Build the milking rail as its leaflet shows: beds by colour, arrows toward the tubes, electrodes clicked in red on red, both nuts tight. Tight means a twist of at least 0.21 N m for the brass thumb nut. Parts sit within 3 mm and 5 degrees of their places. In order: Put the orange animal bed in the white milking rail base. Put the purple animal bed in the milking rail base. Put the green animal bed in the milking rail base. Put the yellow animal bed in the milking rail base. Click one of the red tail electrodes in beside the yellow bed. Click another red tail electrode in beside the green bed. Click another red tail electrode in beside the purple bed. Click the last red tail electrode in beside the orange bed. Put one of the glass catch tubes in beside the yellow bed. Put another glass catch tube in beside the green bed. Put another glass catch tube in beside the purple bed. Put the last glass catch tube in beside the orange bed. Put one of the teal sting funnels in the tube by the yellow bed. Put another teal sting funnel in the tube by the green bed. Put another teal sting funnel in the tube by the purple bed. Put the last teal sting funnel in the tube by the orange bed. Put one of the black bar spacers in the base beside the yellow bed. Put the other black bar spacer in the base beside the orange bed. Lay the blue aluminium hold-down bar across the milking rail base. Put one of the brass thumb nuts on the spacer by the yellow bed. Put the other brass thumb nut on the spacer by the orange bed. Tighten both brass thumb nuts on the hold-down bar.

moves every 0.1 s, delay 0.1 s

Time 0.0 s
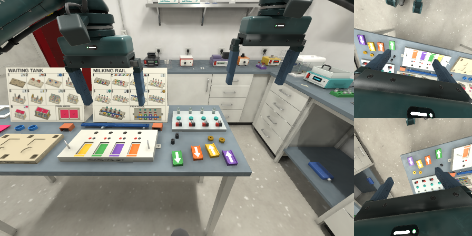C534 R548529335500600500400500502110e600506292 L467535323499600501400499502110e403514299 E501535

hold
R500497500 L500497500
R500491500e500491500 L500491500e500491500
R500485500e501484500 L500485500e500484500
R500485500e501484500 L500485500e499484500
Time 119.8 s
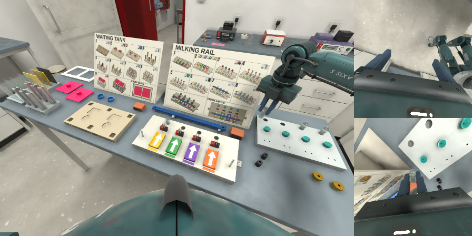C545 R584592353501600500562500422017e619538288 L382567280500600499598500481110e371537211 E500545

R447499497
R446498497
R446498497
R447499497
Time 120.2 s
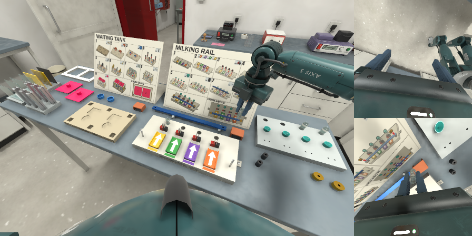C545 R560592352501600500562499422017e611539297 L382567280500600499598500481110e371537211 E500545

R448501497
R447502497
R445503498
R445502497e462498519
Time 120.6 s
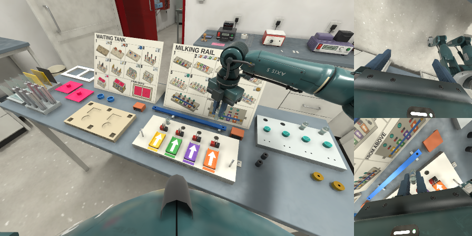C545 R537592350501600500562499422017e598539306 L382567280500600499598500481110e371537211 E500545

R448502496
R451502496
R457506496
R474513497
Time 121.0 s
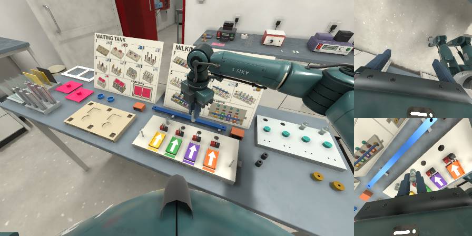C545 R515593349501600500562499422017e581539314 L382567280500600499598500481110e371537211 E500545

R491520499
R499519500
R500514500
R500507500
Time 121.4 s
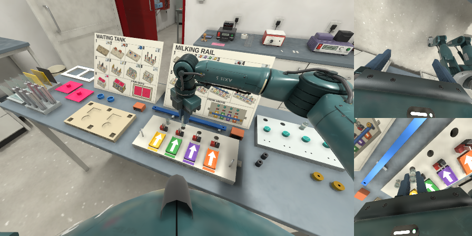C545 R508600348501600500562500422017e575542315 L382567280500600499598500481110e371537211 E500545

hold
hold
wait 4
R499500500
R498500500
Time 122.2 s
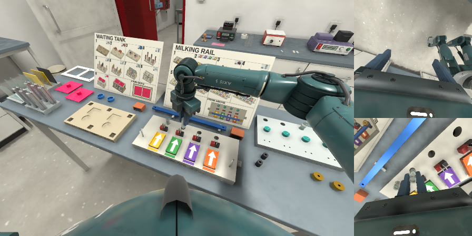C545 R508601348501600500562500422017e575543315 L382567280500600499598500481110e371537211 E500545

R498502500
R500504501
R500505501
R500506500
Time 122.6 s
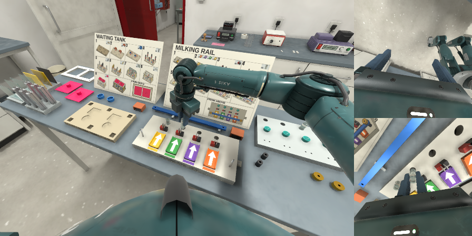C545 R507602348501600500562500422017e574544315 L382567280500600499598500481110e372537211 E500545

R500508500
R500510500
R500509500
R500508500
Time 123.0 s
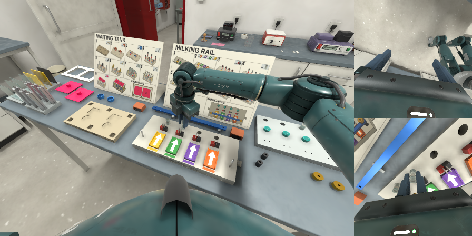C545 R507606348501600500562500422017e574545315 L382567280500600499598500481110e372537211 E500545

R500507500
R500505500
R500503500
hold
